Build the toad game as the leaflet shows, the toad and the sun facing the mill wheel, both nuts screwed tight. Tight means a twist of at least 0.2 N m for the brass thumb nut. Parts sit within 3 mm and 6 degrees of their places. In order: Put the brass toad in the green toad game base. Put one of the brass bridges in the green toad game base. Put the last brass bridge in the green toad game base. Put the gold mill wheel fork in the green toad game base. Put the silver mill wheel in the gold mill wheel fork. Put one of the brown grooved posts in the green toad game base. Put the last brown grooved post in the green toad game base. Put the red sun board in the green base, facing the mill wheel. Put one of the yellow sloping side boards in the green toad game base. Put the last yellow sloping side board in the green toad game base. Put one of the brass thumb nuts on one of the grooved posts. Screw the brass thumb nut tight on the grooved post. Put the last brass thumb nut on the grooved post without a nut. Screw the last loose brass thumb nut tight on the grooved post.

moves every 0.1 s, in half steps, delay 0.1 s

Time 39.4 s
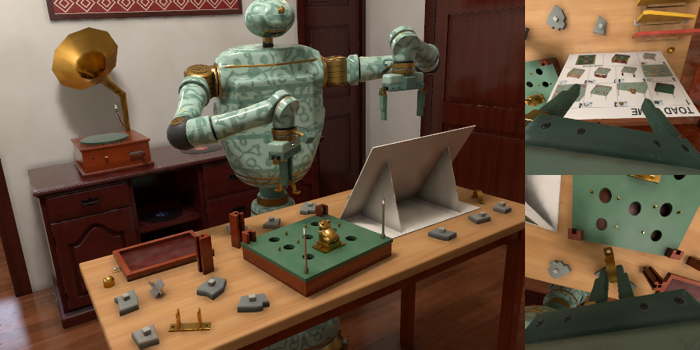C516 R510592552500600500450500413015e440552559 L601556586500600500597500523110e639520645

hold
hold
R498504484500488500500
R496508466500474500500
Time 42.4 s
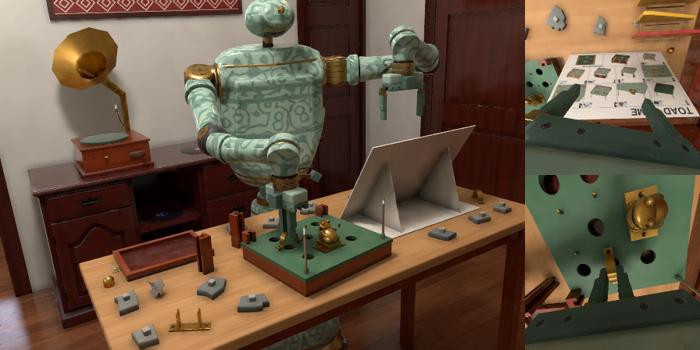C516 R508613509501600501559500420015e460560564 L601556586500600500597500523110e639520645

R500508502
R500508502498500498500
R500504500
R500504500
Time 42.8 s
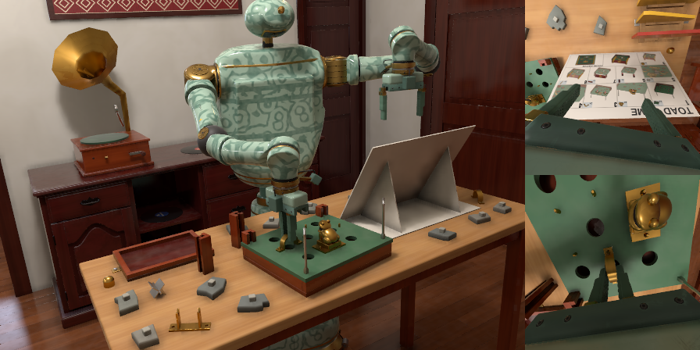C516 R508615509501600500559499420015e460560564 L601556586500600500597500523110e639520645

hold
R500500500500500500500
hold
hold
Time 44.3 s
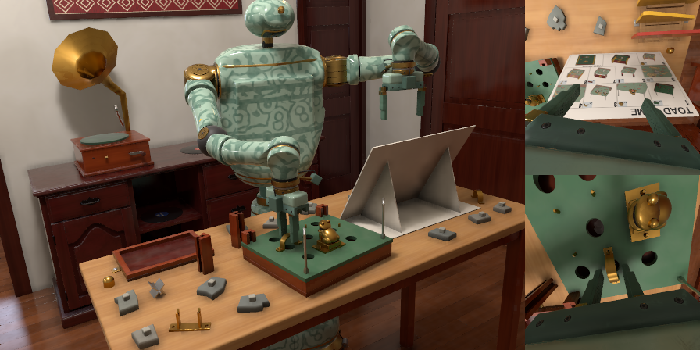C516 R508612509501600500559499419033e459560564 L602553586500600500598500522102e639519645

R484440510 L535478510500528500500
R464440522 L557500516500542500500
R444440535 L572514521500554500500
R428442543 L580520525500560498500
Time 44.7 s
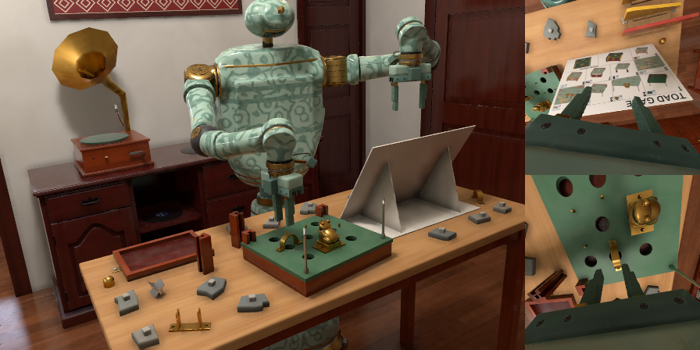C516 R503601512501600499559498419033e449560563 L611551588500600500600500499072e640520652

R420440547 L581522525500562498500
R419440549 L583524524500564498500
R421438549 L585524524500564498500
R421440551 L583522522500562498500
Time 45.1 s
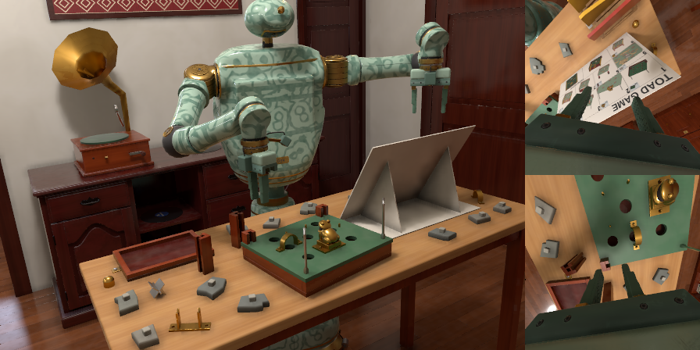C516 R487588522501600498559498420033e427555562 L628556593500600500589500455072e641523663

R419438551e399430508 L583522522500562498500
R419438549e403428516 L583522524500564498500
R419436549 L583522524500564500500
R421438549 L583524524500564500500
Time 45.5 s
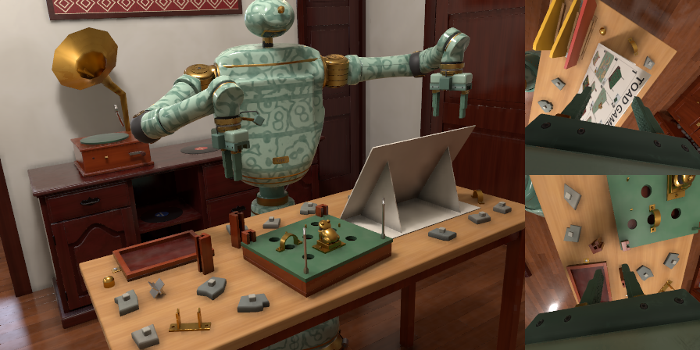C516 R470575533501600499559498419033e407542566 L646561598500600500560500420072e640523669

R421438549e421432539 L583524522500562498500
R421440549502500502500 L583528522500562498500
R423440548 L581538523500562498500
R435450539 L569558517500552498500
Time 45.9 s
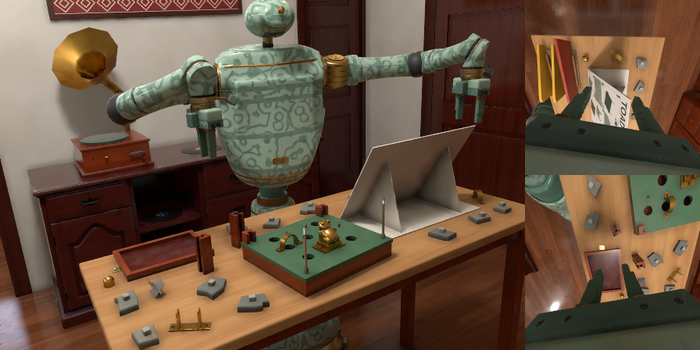C516 R454563543501600499559499419033e391530576 L663567602499600500518501402072e640523670

R451462529502500502500e463462537 L550584513500538498500
R471478519e479472523 L530602506500522498500
R488490509 L515610503499510496500
L504614499
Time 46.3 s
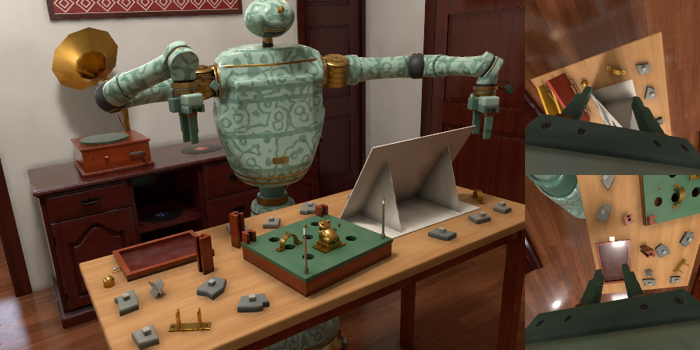C516 R446556548501600500559499419033e385525581 L673584605499600501494501400072e640526669

L500614500498500498500
L498608498
L498598498
L498580498
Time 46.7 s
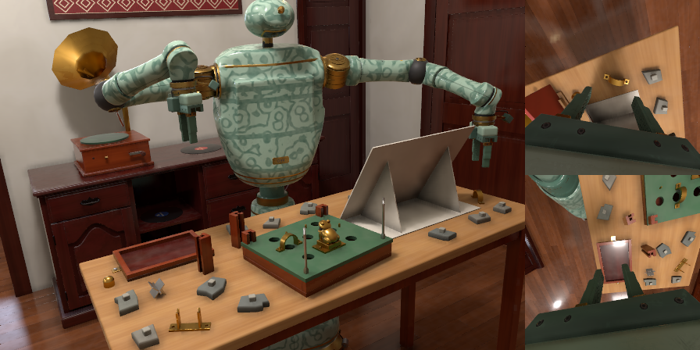C516 R445556548501600500559500419033e385525581 L673607605500600500493500400072e640531665

L498560498
L498536500
hold
L498502500
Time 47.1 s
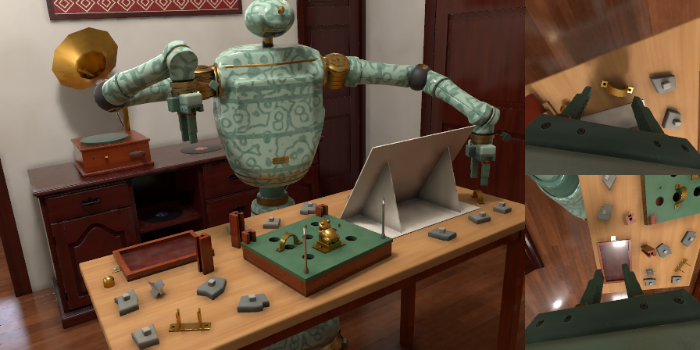C516 R445556548501600500559500419033e385525581 L673618605500600500493500400072e640534663

hold
L500500500
hold
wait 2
L497500497501502506500
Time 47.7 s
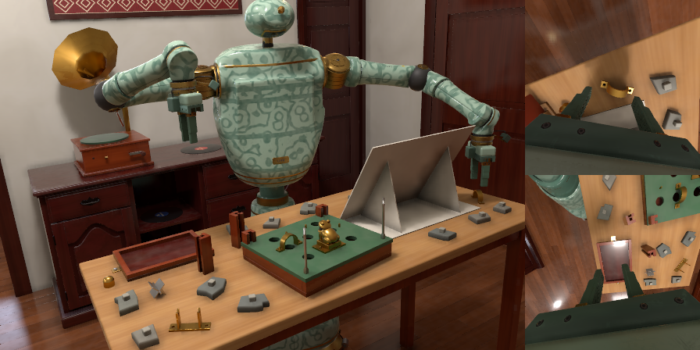C516 R445556548501600500559500419033e385525581 L673619605500600500493500400072e640534663

L494502493501502512500
L494504491502502516500
L492504492502502516500
L492504494501502514500
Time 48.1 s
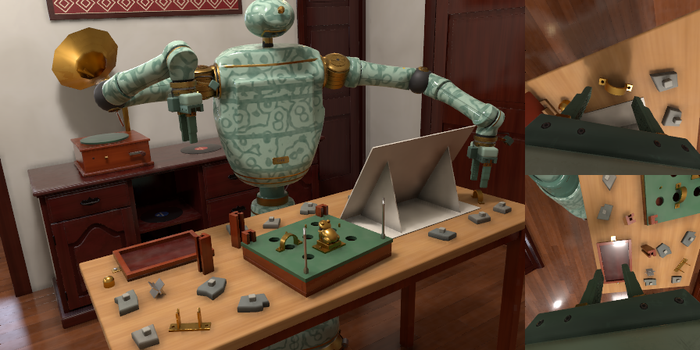C516 R445556548501600500559500419033e385525581 L672619603490599501492500400072e640537659

L494502493501502512500
hold
hold
hold
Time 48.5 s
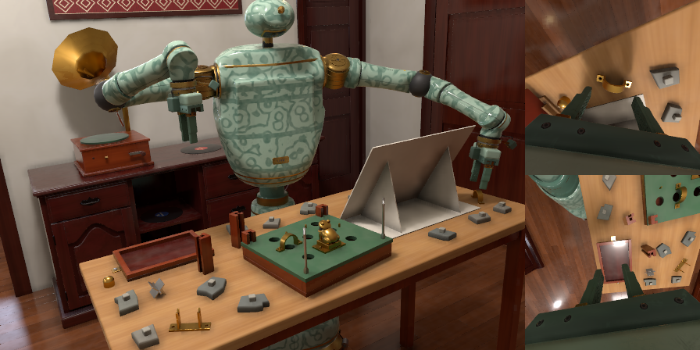C516 R445556548501600500559500419033e385525581 L671620602485599501491500400072e639539656

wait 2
L500514500500498500500
L500530500
L500538500500498500500
L500536500
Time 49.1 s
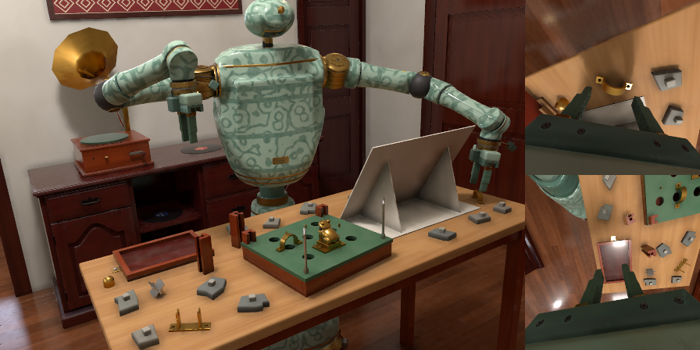C516 R445556548501600500559500419033e385525581 L671624602484599501492500400072e638542654

L500528500
L500520500
hold
L500504502
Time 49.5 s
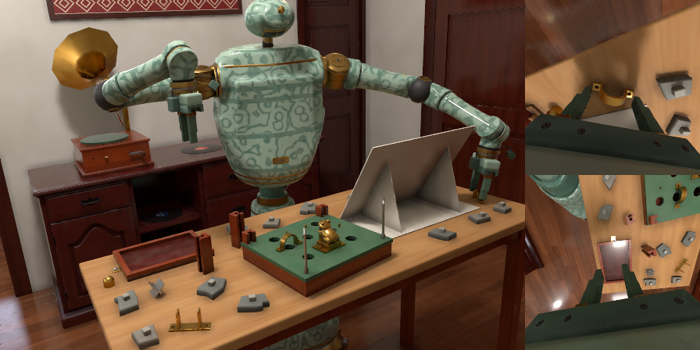C516 R445556548501600500559500419033e385525581 L671629602484599501492500400072e638544652

hold
hold
hold
L500498500500500500460
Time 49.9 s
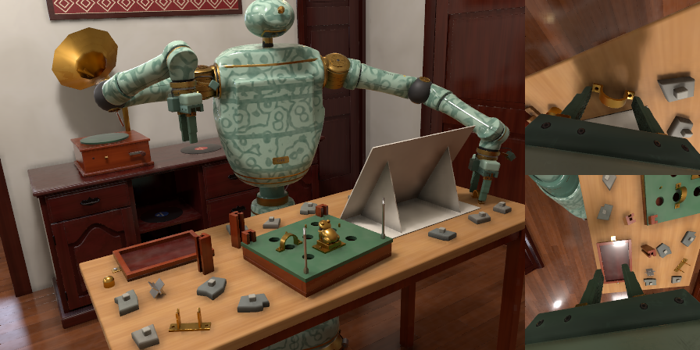C516 R445556548501600500559500419033e385525581 L671630602484599501492500400072e638544652

L500498500500500500460
L500498500500500500460
L500500500500500500490
L498494500500500502490
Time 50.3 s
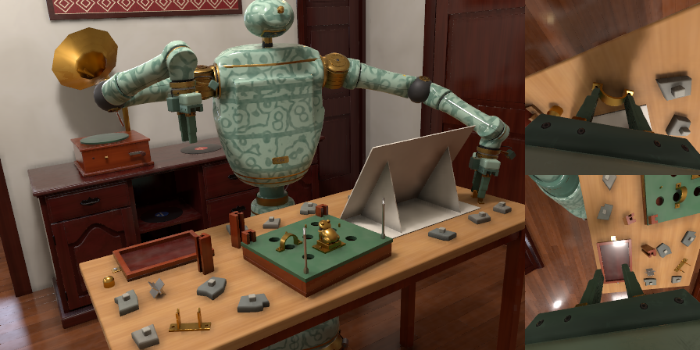C516 R445556548501600500559500419033e385525581 L671628602485599501492500400045e638544652

L498470500500500502490
L500436500500500500490
L500406500
L498388500
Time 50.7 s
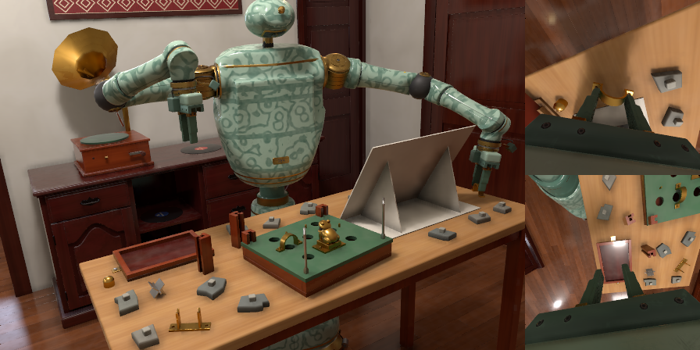C516 R445556548501600500559500419033e385525581 L671617602485599501492500400045e639538657

L498384500
L500382502
L500382500
L500380500
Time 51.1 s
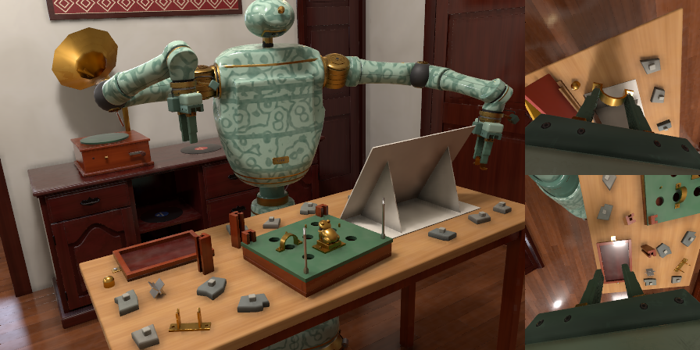C516 R445556548501600500559500419033e385525581 L671593602485599501492500400045e641530662

L498382500
L493384497
L479388488500504502500e502476489
L458402477500510500500
